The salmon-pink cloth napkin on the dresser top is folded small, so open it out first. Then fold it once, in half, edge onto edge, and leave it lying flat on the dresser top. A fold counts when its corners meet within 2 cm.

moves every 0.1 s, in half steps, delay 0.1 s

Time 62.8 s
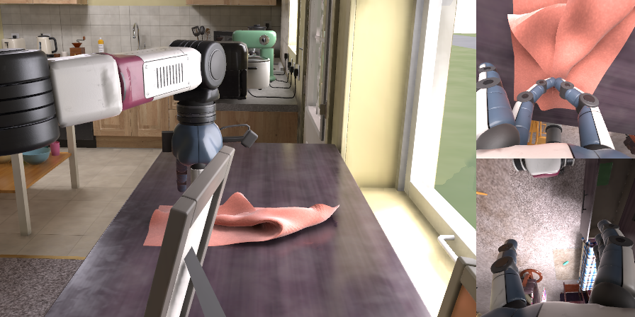C516 R311538296500600500600500496126t500425645i523574647m500574647r477574647e250463344 L482577440500600500514500401000t500506645i523406636m500494648r477403634e440521372

L503476497i500504503r500507505
L506466495500502500500r500506504
L509460492
L511458488i500501501r500505503
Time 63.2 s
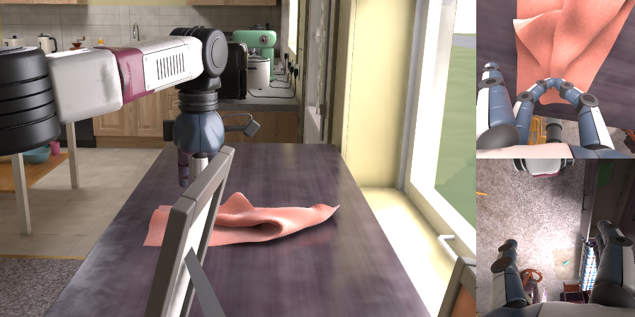C516 R311538296500600500600500496126t500425645i523574647m500574647r477574647e250463344 L483572439500600500513500401000t500505646i523410639m500494648r477410639e440521372

L514458486r500505503
L514464486t500500499i500495496m500502498r500499499
L512472490t500501499i500491493m500501498r500492495
L509480492500500500500i500491493r500488492
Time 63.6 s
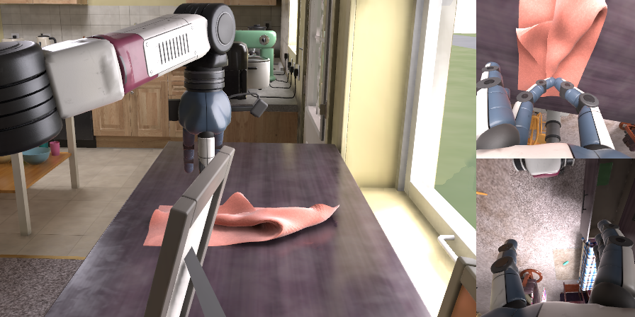C516 R311538296500600500600500496126t500425645i523574647m500574647r477574647e250463344 L486563436500600500513500401000t500506646i523409638m500493649r477413641e441521373

L508486494t500499499i500493495m500504498r500490492
Lt500496498i500498498m500507497r500494495
L502498499i500501501m500508497r500498498
Lr500499499
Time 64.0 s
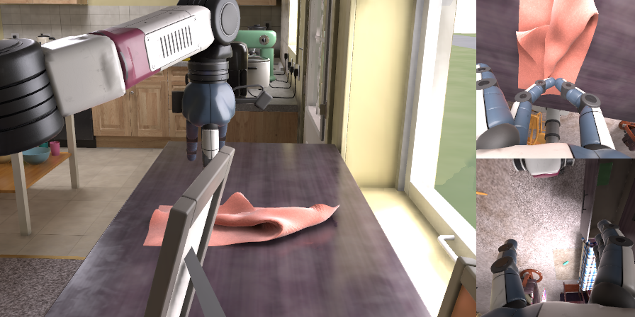C516 R311538296500600500600500496126t500425645i523574647m500574647r477574647e250463344 L487561435500600500513500401000t500507645i523402634m500493648r477404635e441520373

Lm500507497
L500500500500498500500t500497498m500506497r500497498
L497502503500486500500t500503499i500499499m500500498r500496497
L494506505500470500500t500513500i500496497m500488499
L491508508500456500500t500520500m500481500r500495496
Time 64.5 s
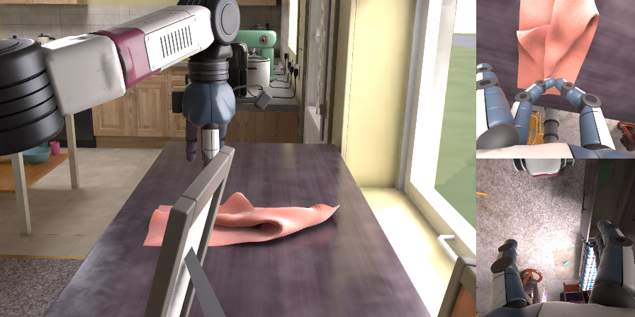C516 R311538296500600500600500496126t500425645i523574647m500574647r477574647e250463344 L487561435500600500517500401000t500508644i523403634m500493647r477403634e441520373

L491510508500446500500r500496496
L489510509500442500500i500496496r500496496
L489510509500440500500r500496496
L489510509500440500500i500496496r500498498
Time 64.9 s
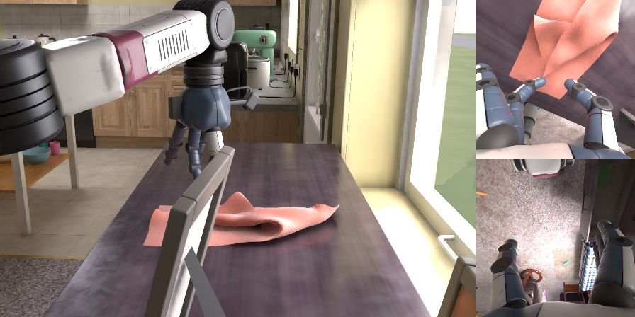C516 R311538296500600500600500496126t500425645i523574647m500574647r477574647e250463344 L485563437500600500551500414032t500525645i523401633m500476647r477401633e441520373

L488512508500440500500i500498498
L488514508501442502500t500500501m500500499
L489514509501442502500t500499500
L494514508500450500500i500498498r500495495
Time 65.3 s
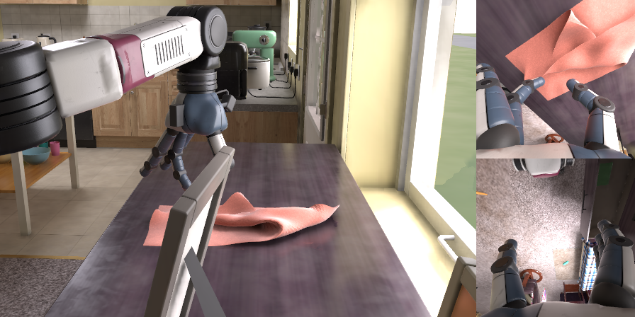C516 R311538296500600500600500496126t500425645i523574647m500574647r477574647e250463344 L483565439500600500583500444035t500527645i523403634m500475647r477402634e440520373

L494512505500458500500
L495510504500468500500
L497506503500478500500
L498504501500488500500
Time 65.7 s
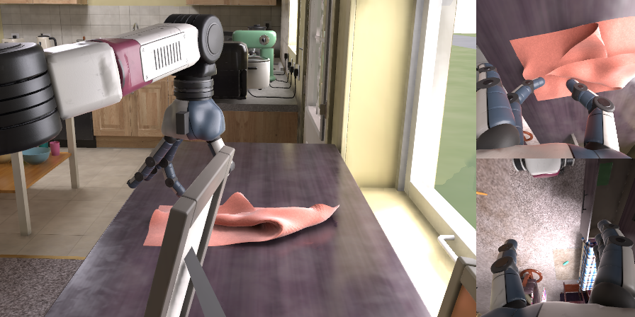C516 R311538296500600500600500496126t500425645i523574647m500574647r477574647e250463344 L481568440500600500596500473034t500527645i523405635m500475646r477402633e440521373

Li500495496
hold
Li500496497
L500500500i500496496
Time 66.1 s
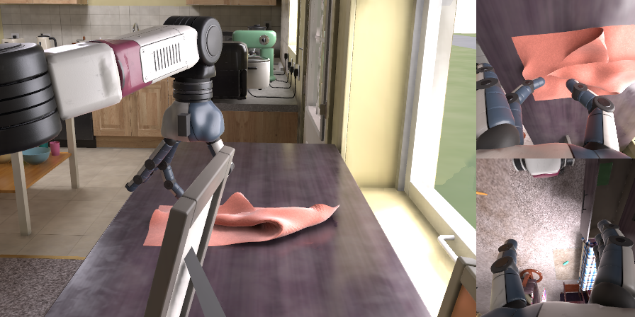C516 R311538296500600500600500496126t500425645i523574647m500574647r477574647e250463344 L481569440500600500598500479034t500527645i523402633m500475646r477402633e440521373

L499506498501502502500i500497497
L495512497502504506500i500497497
L494520492502504509500
L494522492502504509500
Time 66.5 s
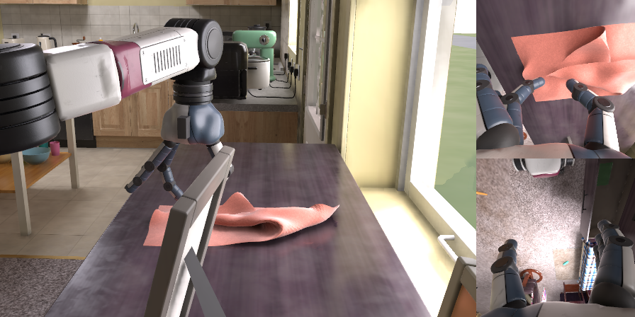C516 R311538296500600500600500496126t500425645i523574647m500574647r477574647e250463344 L481570440498600501597502477034t500527645i523399630m500475646r477402633e440521372

L496522495502504506500
L499518498
L502514499
L502508499
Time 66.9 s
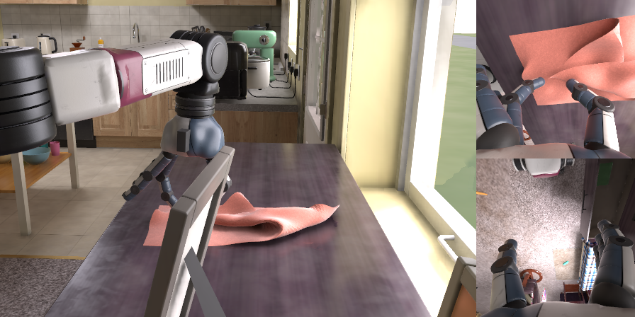C516 R311538296500600500600500496126t500425645i523574647m500574647r477574647e250463344 L480574439494600502597506475034t500527645i523398629m500475646r477402633e440521371

L500504500
hold
hold
hold
L500504500
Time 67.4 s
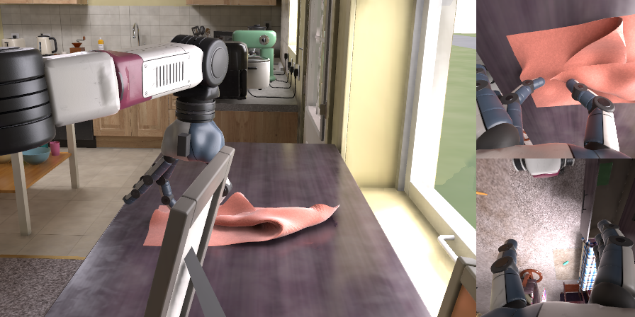C516 R311538296500600500600500496126t500425645i523574647m500574647r477574647e250463344 L480575439494600502597506475034t500527645i523398629m500475646r477402633e440521371

L500506500
L500508500
L500508500
L500506500
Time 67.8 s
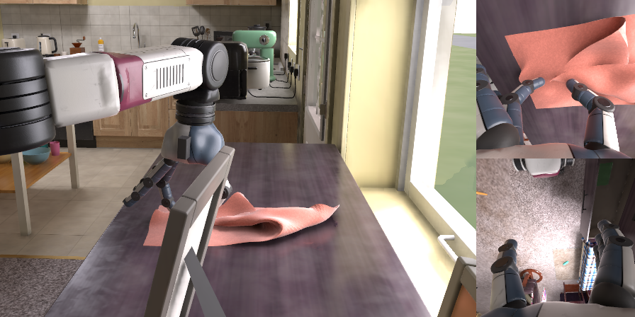C516 R311538296500600500600500496126t500425645i523574647m500574647r477574647e250463344 L480577439494600502597506475034t500527645i523398629m500475646r477402633e440521371

L500506500
L500506500
L500508500
L502508499
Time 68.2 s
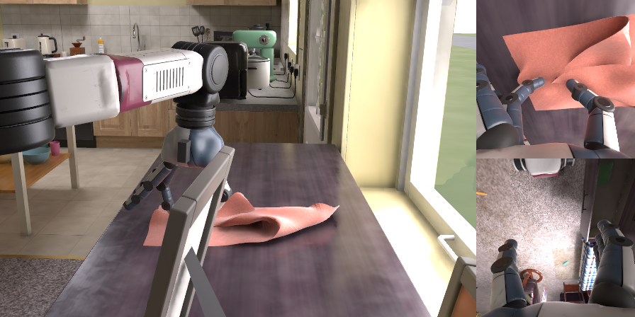C516 R311538296500600500600500496126t500425645i523574647m500574647r477574647e250463344 L480578439494600502597506475034t500526644i523398629m500475646r477402633e440521371

L500500500t500501501
hold
hold
hold
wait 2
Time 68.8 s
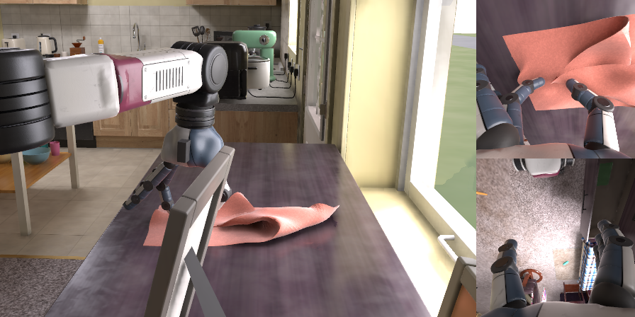C516 R311538296500600500600500496126t500425645i523574647m500574647r477574647e250463344 L480578439494600502597506475034t500526645i523398629m500475646r477402633e440521371

Lt500495500m500504500
hold
Lt500495500m500504500
Lt500495500m500504500
L500500500t500495500m500504500
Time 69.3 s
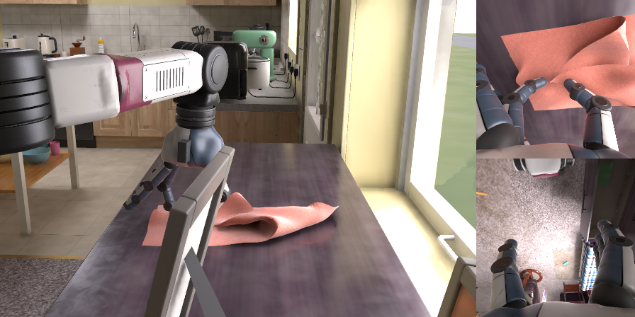C516 R311538296500600500600500496126t500425645i523574647m500574647r477574647e250463344 L480578439494600502597506475026t500522645i523398629m500478646r477402633e440521371

Lt500495500m500504500
Lt500495500m500504500
Lt500495500m500504500
Lt500495500m500504500
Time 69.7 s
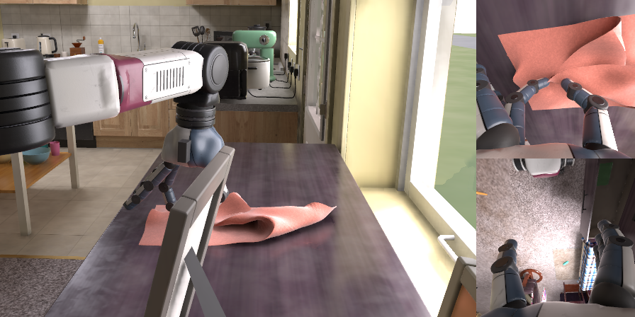C516 R311538296500600500600500496126t500425645i523574647m500574647r477574647e250463344 L480578439494600502597506475017t500517645i523398629m500483646r477402633e440521371

L500502500t500495500m500504500
Lt500495500m500504500
L500502500t500495500m500504500
Lt500495500m500504500
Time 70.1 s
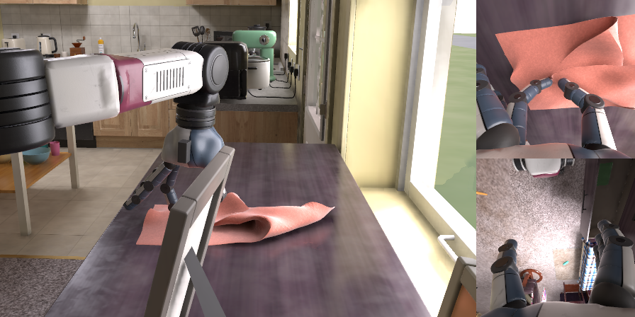C516 R311538296500600500600500496126t500425645i523574647m500574647r477574647e250463344 L480578439494600502597506475007t500512645i523398629m500487646r477402633e440521371

Lt500495500m500504500
Lt500495500m500505500
L500504500t500494500m500505500
Lt500496500m500506500
L500502500t500497499m500503499
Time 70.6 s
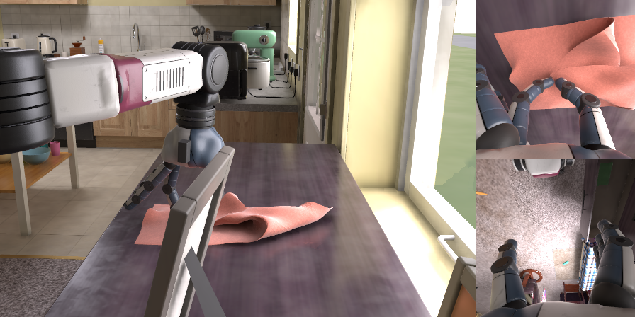C516 R311538296500600500600500496126t500425645i523574647m500574647r477574647e250463344 L480578439494600502597506475001t500508646i523398629m500490648r477402633e440521371

Lt500491496i500502502m500513495r500497497
Lt500485492i500506505m500521489r500499500
Lt500481490m500526486r500503502
Lt500482491i500506505r500505504
L500502500i500506505r500506505
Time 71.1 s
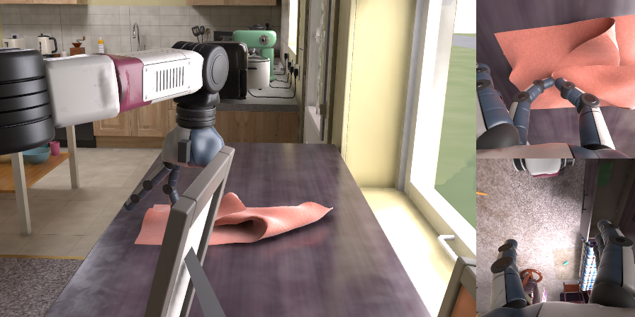C516 R311538296500600500600500496126t500425645i523574647m500574647r477574647e250463344 L480578439494600502597506475000t500508646i523402633m500491647r477403634e440521371

Li500507505r500507505
Li500507505r500505503
Li500507504r500503502
Li500507504r500504502
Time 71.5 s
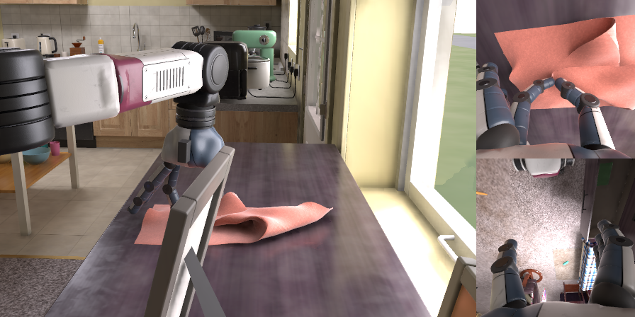C516 R311538296500600500600500496126t500425645i523574647m500574647r477574647e250463344 L480578439494600502597506475000t500507646i523409638m500491647r477411640e440521371

Li500506503r500505503
Li500506503r500504502
Li500506503r500504502
Li500505502
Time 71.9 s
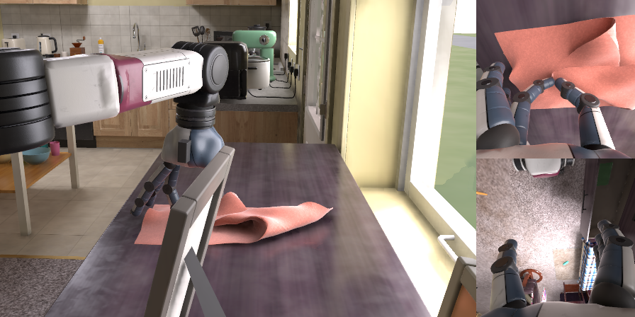C516 R311538296500600500600500496126t500425645i523574647m500574647r477574647e250463344 L480578439494600502597506475000t500507646i523417643m500491647r477415642e440521371

Li500504502r500503501
Lr500503501
Lr500503501
Lr500503501
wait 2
L502492499
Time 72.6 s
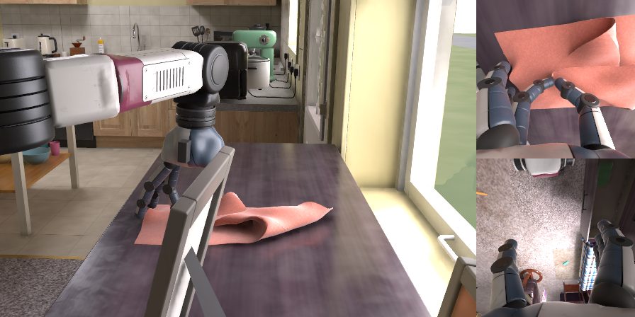C516 R311538296500600500600500496126t500425645i523574647m500574647r477574647e250463344 L480578439494600502597506475000t500507646i523422645m500491647r477422645e440521371

L502484499
L503476497
L503470497
L504470499
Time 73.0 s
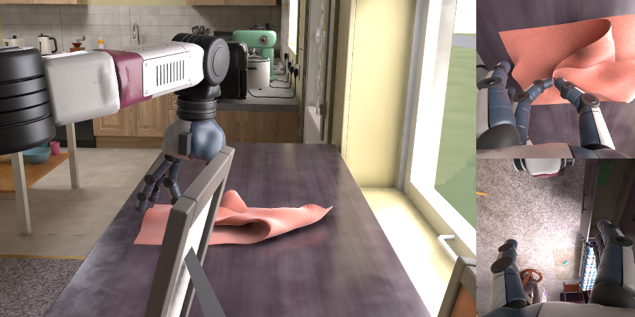C516 R311538296500600500600500496126t500425645i523574647m500574647r477574647e250463344 L480574438494600502597506475000t500507646i523422645m500491647r477422645e440521371

L504476499497500500500
L503482497
L502488499
hold
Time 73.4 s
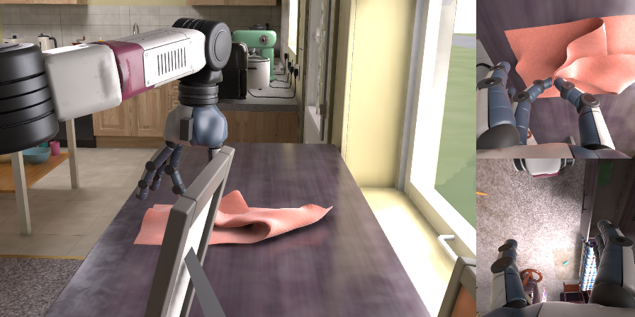C516 R311538296500600500600500496126t500425645i523574647m500574647r477574647e250463344 L481569438494600501597506475000t500507646i523422645m500491647r477422645e440520372

L500498500
hold
hold
hold
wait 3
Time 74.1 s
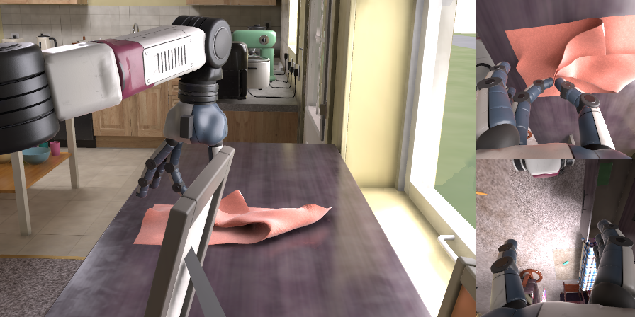C516 R311538296500600500600500496126t500425645i523574647m500574647r477574647e250463344 L481569438494600501597506475000t500507646i523422645m500491647r477422645e440520372

hold
hold
hold
hold
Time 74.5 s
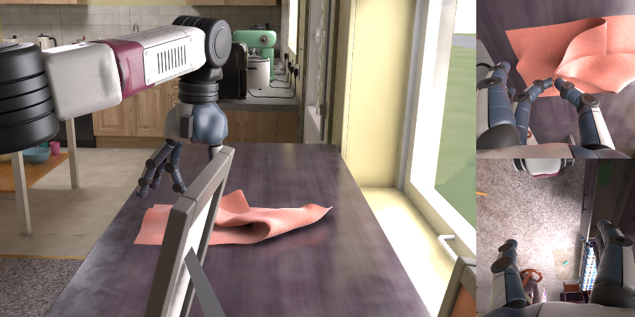C516 R311538296500600500600500496126t500425645i523574647m500574647r477574647e250463344 L481569438494600501597506475000t500507645i523422645m500491647r477422645e440520372

hold
hold
hold
hold
hold
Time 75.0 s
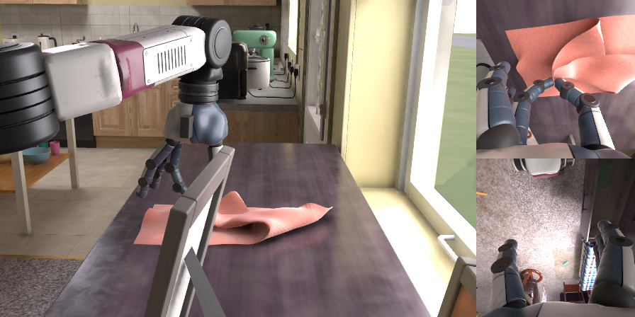C516 R311538296500600500600500496126t500425645i523574647m500574647r477574647e250463344 L481569438494600501597506475000t500506645i523422645m500491647r477422645e440520372

hold
hold
Lm500522488
hold
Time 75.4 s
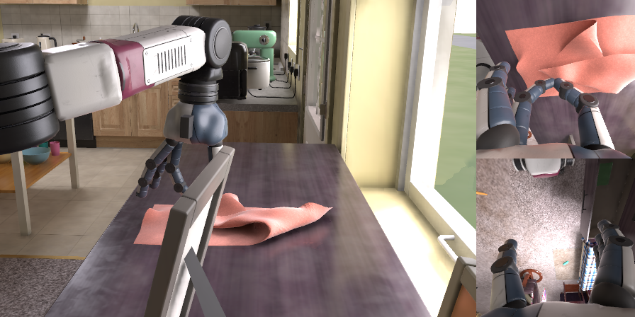C516 R311538296500600500600500496126t500425645i523574647m500574647r477574647e250463344 L481569438494600501597506475000t500504645i523422645m500494646r477422645e440520372

hold
Lt500487493
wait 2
L498500501500500497500t500489493i500499499m500521489r500499500
L496500501499500496500t500503497i500491495m500505495r500492496
L493500501499498493500t500524500i500486492m500481500r500483491
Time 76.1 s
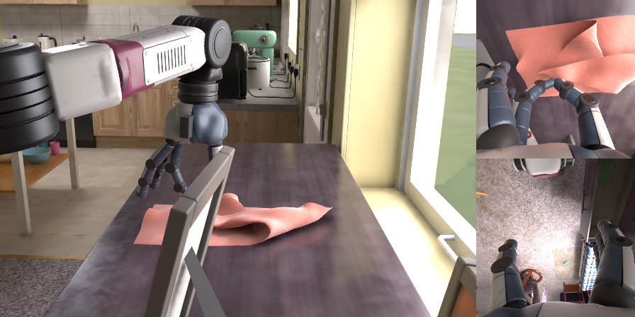C516 R311538296500600500600500496126t500425645i523574647m500574647r477574647e250463344 L481569438495600501597505475000t500505645i523422645m500493647r477422645e440520371

L493498501499498493500t500531501i500481489m500467501
L493498501498498491500t500531501i500484489r500485490
L492498499498500491500i500488491
L492500499498500491500
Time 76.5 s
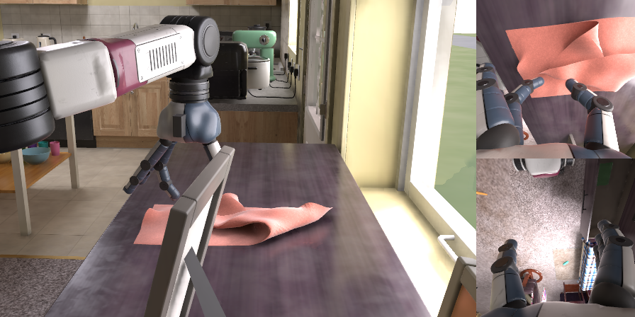C516 R311538296500600500600500496126t500425645i523574647m500574647r477574647e250463344 L480568438500600500597500476044t500530645i523403634m500468647r477404635e440520370

L493500501498498491500r500496496
L493500501498498491500m500499500r500496496
L493498501498498491500
L493498501498500491500t500499500m500501499
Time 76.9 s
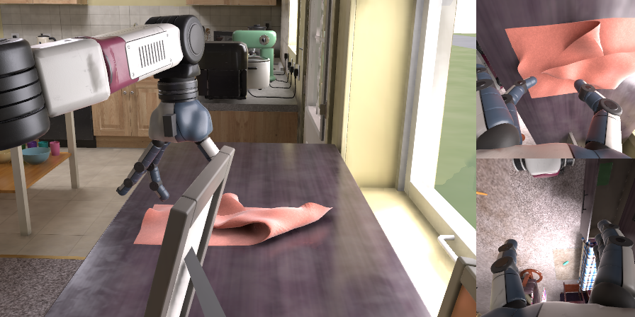C516 R311538296500600500600500496126t500425645i523574647m500574647r477574647e250463344 L478568438507600498597493477062t500541645i523398630m500461647r477401633e439519368

L491498502498500491500
L491500502498498491500
L492500499498498491500
L492500499498498491500
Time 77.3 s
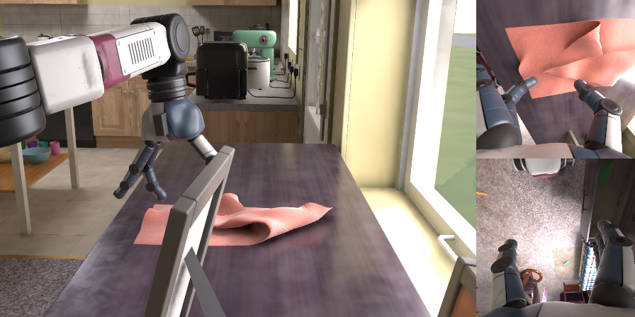C516 R311538296500600500600500496126t500425645i523574647m500574647r477574647e250463344 L477568438513599497597486478060t500540645i523397629m500462646r477401633e439518367

L493498501498500491500
L493498501499500493500
L494500500500500494500
L494500500499498496500
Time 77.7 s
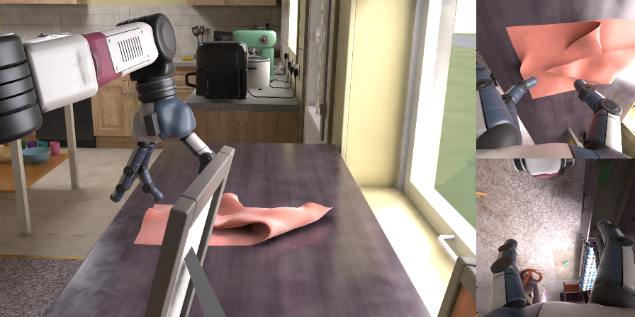C516 R311538296500600500600500496126t500425645i523574647m500574647r477574647e250463344 L475568438520598496596480478060t500540645i523397629m500462646r477401633e438518366

hold
L498500501499500498500
hold
hold
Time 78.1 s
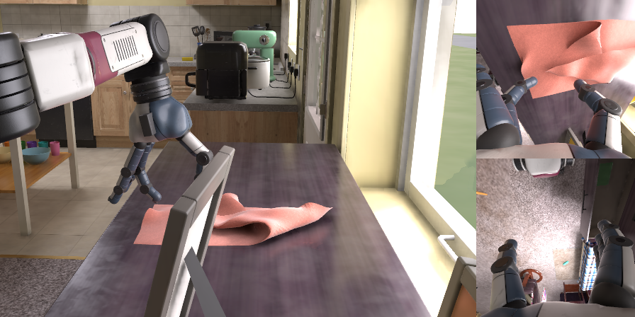C516 R311538296500600500600500496126t500425645i523574647m500574647r477574647e250463344 L474568438522597495595478479060t500540645i523397629m500462646r477401633e438518365

L503506500
L503512500
L503516500501500502500
L503520500
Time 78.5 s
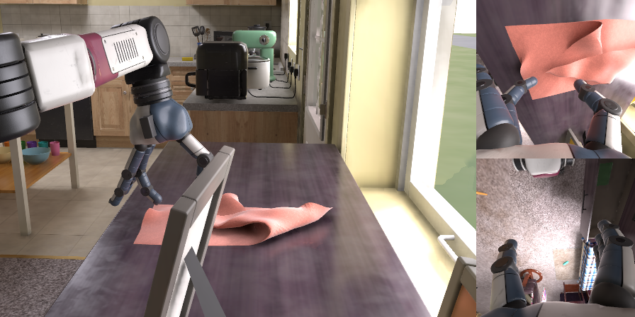C516 R311538296500600500600500496126t500425645i523574647m500574647r477574647e250463344 L475569438522597495595477479060t500540645i523397629m500462646r477401633e438518366

L506520500500500503500
L507520502
L508520501
L510518497
